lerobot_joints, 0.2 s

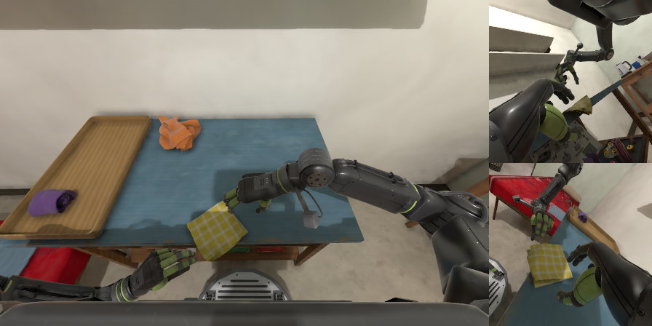R joints 51 43 -66 128 76 -55 -16, 307 -2 864, 1 21 -98, 1 98 21, 60, tips 15 10 124, 24 84 125, 6 84 125, -10 40 66, -21 39 60. L joints 34 67 -122 105 44 72 -19, 192 160 754, 43 -78 -45, -22 40 -89, 55, tips 15 -12 125, 24 -82 125, 7 -81 126, -10 -40 66, -21 -39 59. Torso joints 369. Base. Head 0 51. Camera 96 1 1331, 62 0 -78, 0 -100 0
{"right_j1.pos": 50.7, "right_j2.pos": 42.6, "right_j3.pos": -66.4, "right_j4.pos": 128.0, "right_j5.pos": 76.3, "right_j6.pos": -55.2, "right_j7.pos": -15.6, "right_grip.pos": 62, "right_thumb_x.pos": 14.9, "right_thumb_y.pos": 9.5, "right_thumb_z.pos": 124.3, "right_index_x.pos": 23.6, "right_index_y.pos": 84.3, "right_index_z.pos": 125.2, "right_middle_x.pos": 6.4, "right_middle_y.pos": 84.0, "right_middle_z.pos": 125.1, "right_ring_x.pos": -10.0, "right_ring_y.pos": 40.4, "right_ring_z.pos": 66.0, "right_little_x.pos": -21.4, "right_little_y.pos": 39.3, "right_little_z.pos": 59.7, "left_j1.pos": 34.3, "left_j2.pos": 67.1, "left_j3.pos": -122.3, "left_j4.pos": 104.5, "left_j5.pos": 43.7, "left_j6.pos": 72.4, "left_j7.pos": -19.2, "left_grip.pos": 57, "left_thumb_x.pos": 15.1, "left_thumb_y.pos": -11.9, "left_thumb_z.pos": 124.7, "left_index_x.pos": 23.8, "left_index_y.pos": -81.9, "left_index_z.pos": 125.4, "left_middle_x.pos": 6.6, "left_middle_y.pos": -81.5, "left_middle_z.pos": 125.7, "left_ring_x.pos": -9.8, "left_ring_y.pos": -39.9, "left_ring_z.pos": 65.7, "left_little_x.pos": -20.9, "left_little_y.pos": -38.8, "left_little_z.pos": 59.3, "t1.pos": 368.6, "forward.pos": 0.0, "left.pos": 0.0, "turn_left.pos": 0.0, "pan.pos": 0.1, "tilt.pos": 51.5}

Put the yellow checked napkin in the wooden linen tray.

{"right_j1.pos": 50.7, "right_j2.pos": 42.6, "right_j3.pos": -66.4, "right_j4.pos": 128.0, "right_j5.pos": 76.3, "right_j6.pos": -55.2, "right_j7.pos": -15.6, "right_grip.pos": 62, "right_thumb_x.pos": 15.1, "right_thumb_y.pos": 9.7, "right_thumb_z.pos": 124.3, "right_index_x.pos": 23.5, "right_index_y.pos": 84.5, "right_index_z.pos": 125.2, "right_middle_x.pos": 6.4, "right_middle_y.pos": 84.2, "right_middle_z.pos": 125.1, "right_ring_x.pos": -10.0, "right_ring_y.pos": 40.4, "right_ring_z.pos": 66.5, "right_little_x.pos": -21.3, "right_little_y.pos": 39.3, "right_little_z.pos": 60.2, "left_j1.pos": 32.6, "left_j2.pos": 64.8, "left_j3.pos": -121.2, "left_j4.pos": 104.7, "left_j5.pos": 45.4, "left_j6.pos": 72.3, "left_j7.pos": -22.1, "left_grip.pos": 58, "left_thumb_x.pos": 15.5, "left_thumb_y.pos": -11.1, "left_thumb_z.pos": 124.7, "left_index_x.pos": 23.8, "left_index_y.pos": -82.7, "left_index_z.pos": 125.4, "left_middle_x.pos": 6.6, "left_middle_y.pos": -81.9, "left_middle_z.pos": 125.7, "left_ring_x.pos": -9.8, "left_ring_y.pos": -39.9, "left_ring_z.pos": 65.2, "left_little_x.pos": -20.7, "left_little_y.pos": -38.8, "left_little_z.pos": 59.3, "t1.pos": 368.6, "forward.pos": 0.1, "left.pos": 0.0, "turn_left.pos": 0.0, "pan.pos": 0.1, "tilt.pos": 51.4}
